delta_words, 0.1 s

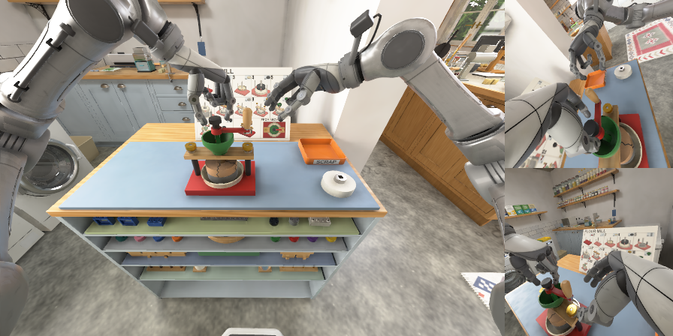R 59 147 406, -70 69 -16, -29 -6 96, 48, tips 13 18 134, 26 83 135, 6 82 136, -11 44 72. L -89 164 393, 0 100 0, -85 0 -52, 26, tips 14 -21 134, 16 -80 135, 7 -47 80, -11 -44 71. Camera 385, 0 63 77, 100 0 0

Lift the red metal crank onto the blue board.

R left 9 down 1 away 2 tipnear 2 cw 3 tipleft 7 open 1t500500500i500501500m500500500r500500500 L down 1 cw 7 close 1t499500500i500500500m500500500r500500499
